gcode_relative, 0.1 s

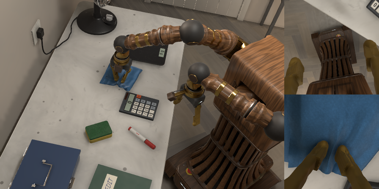R 469 -442 758, 0 0 -100, -62 79 0, 14. L 425 -62 920, 0 0 -100, 0 -100 0, 100. Camera 1096 444 1965, -42 -48 -77, -82 56 10

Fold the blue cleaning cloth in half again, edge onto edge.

T1 G91 G1 X-1.1 Y-0.5 Z0.1 A0.0 B0.0 C0.0 S35.3
